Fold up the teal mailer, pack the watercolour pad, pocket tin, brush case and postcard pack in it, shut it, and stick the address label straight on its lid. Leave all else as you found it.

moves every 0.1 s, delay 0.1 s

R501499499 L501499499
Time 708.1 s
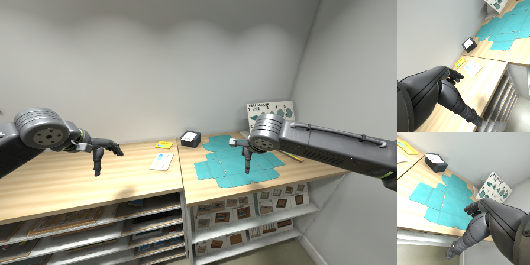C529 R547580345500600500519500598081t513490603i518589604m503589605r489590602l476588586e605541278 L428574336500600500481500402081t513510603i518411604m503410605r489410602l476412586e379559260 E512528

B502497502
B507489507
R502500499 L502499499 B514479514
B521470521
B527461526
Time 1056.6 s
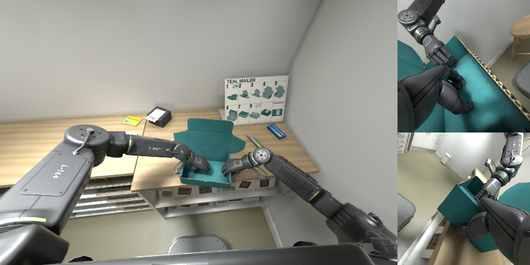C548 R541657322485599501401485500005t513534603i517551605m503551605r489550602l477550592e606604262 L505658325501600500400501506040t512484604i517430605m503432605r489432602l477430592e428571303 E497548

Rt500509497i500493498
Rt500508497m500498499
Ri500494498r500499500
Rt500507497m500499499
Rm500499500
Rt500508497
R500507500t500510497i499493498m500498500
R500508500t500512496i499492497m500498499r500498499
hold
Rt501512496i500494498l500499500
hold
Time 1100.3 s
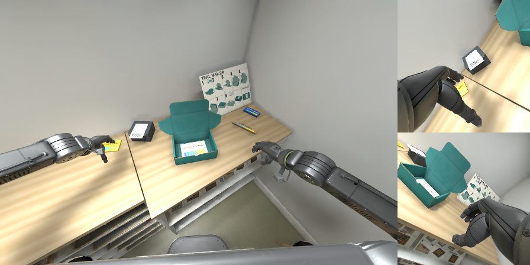C548 R565616324491597524466474590041t513513604i518566606m503566606r489566602l476569592e627581235 L404621333499600505512505401081t512511603i517412604m503410605r489410602l477412585e375552244 E497548

R520502506499512501500t500484500i500515500m500516500r500515500l500513497
R526502509498516501500t500485500i500512500m500515500r501513499l500512496
R529503511498518501500i500509500r500509500
R531503512498520501500r500505500
R532504513498520500500
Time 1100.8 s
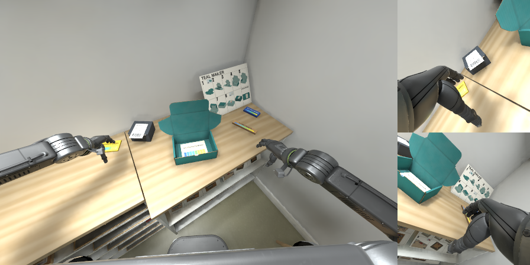C548 R574617327494597523483476596076t512495605i518583606m503584606r489583602l476584588e625585234 L404621333499600505512505401081t512511603i517412604m503410605r489410602l477412585e375552244 E497548

R532504513498520500500
R532504513498520500500
R532504513498520501500
R532504513498520501500
R532504513498520501500
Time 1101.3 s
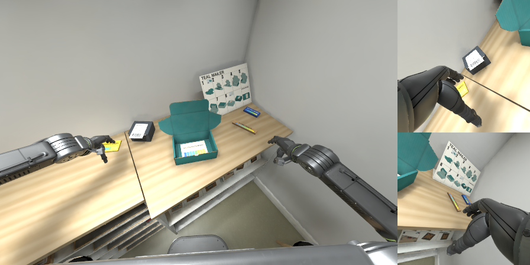C548 R588619333499598521513480597077t512494604i518584606m503584606r489585602l476584588e623590236 L404621333499600505512505401081t512511603i517412604m503410605r489410602l477412585e375552244 E497548

R531505513497520500500e497508514
R531505513497520500500
R532504512498520500500
R532503512498520501500
R532503512498520501500e499500517
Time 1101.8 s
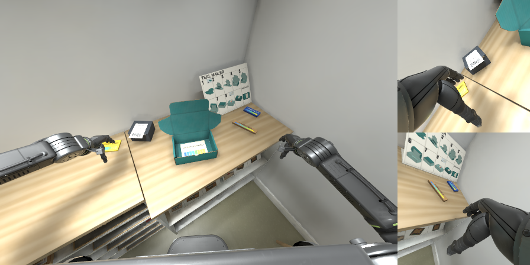C548 R601621339503599516540484590077t512494604i518584606m503584606r489585602l476584588e621593241 L404621333499600505512505401081t512511603i517412604m503410605r489410602l477412585e375552244 E497548

R531504512498520500500e503493520
R532504513498520500500e505488522
R532503513498520500500e505488522
R532502513498520500500e503488523
R532502513498520501500e502489524
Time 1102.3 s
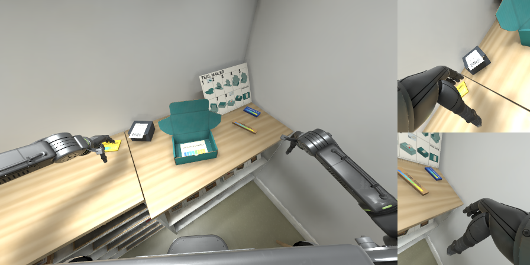C548 R612622344506599512561487578077t512494604i518584606m503584606r489585602l476584588e622589249 L404620333499600505512505401081t512511603i517412604m503410605r489410602l477412585e375552244 E497548

R532503513498520501500e500489525
R531504514498520501500e502483527
R531504513498520500500e504476528
R532503513498520500500e505473528
R528502510498517500500e503476525
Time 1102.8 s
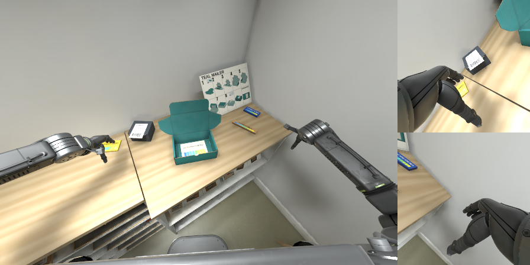C548 R626625350507600506582491556077t512494604i518584606m503584606r489585602l476584588e623582260 L404621333499600505512505401081t512511603i517412604m503410605r489410602l477412585e375552244 E497548

R523501507499514500500e501481520
R515499504499509500500
hold
hold
hold
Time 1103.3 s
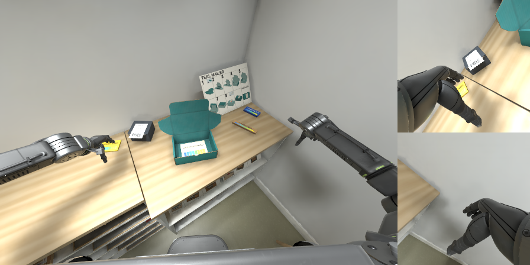C548 R632625352508600504589492545077t512494604i518584606m503584606r489585602l476584588e623577265 L404621333499600505512505401081t512511603i517412604m503410605r489410602l477412585e375552244 E497548

hold
R500500499
hold
hold
R499500499
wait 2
B501498503
B503491514
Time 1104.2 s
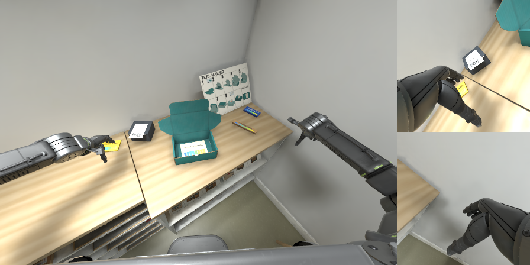C548 R632625352508600504589491545077t512494604i518584606m503584606r489585602l476584588e623577265 L404621333499600505512505401081t512511603i517412604m503410605r489410602l477412585e375552244 E497548

B507480528
B512471542
B515463554
B518457563
R501500499 B520452569
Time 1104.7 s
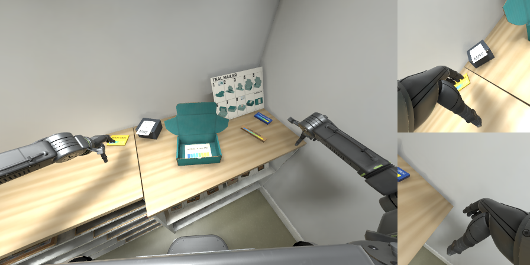C548 R632626353508600504589492545077t512494604i518584606m503584606r489585602l476584588e623578266 L405621333499600505512505401081t512511603i517412604m503410605r489410602l477412585e375552244 E497548

B521450572
B521451572
B520454569
L499500499 B518458562
B514464552
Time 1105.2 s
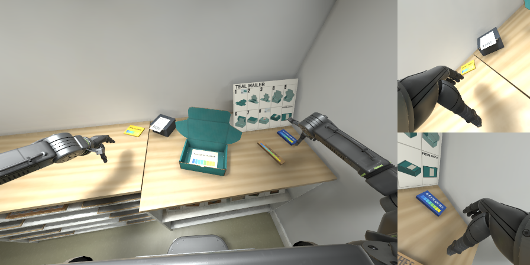C548 R632626352507600504589492545077t512494604i518584606m503584606r489585602l476584588e622577265 L404620333499600505512505401081t512511603i517412604m503410605r489410602l477412585e374552244 E497548

B511473540
B507482526
B503492512
hold
hold
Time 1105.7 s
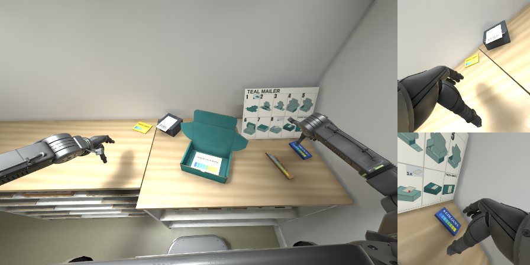C549 R631626352508600504589492545077t512494604i518584606m503584606r489585602l476584588e623577264 L404620332499600505512505401081t512511603i517412604m503410605r489410602l477412585e374552243 E497548

hold
hold
hold
hold
hold
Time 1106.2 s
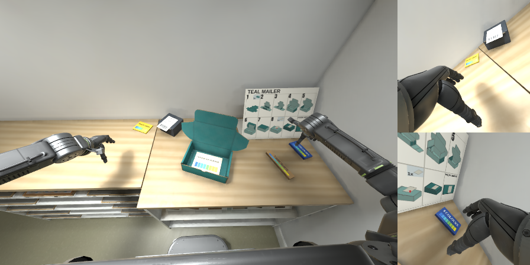C548 R632626352508600504589492545077t512494604i518584606m503584606r489585602l476584588e623577265 L404621332499600505512505401081t512511603i517412604m503410605r489410602l477412585e375552243 E497548

hold
R506506501500502501500t500501500m500499500r500499500l500502499
R513514506499503502500t500504501m501500500l500499501
R524526511499506503500t500509502i500498501m500498500
R532534516499508504500t500501500i500501500m500501500l500499501
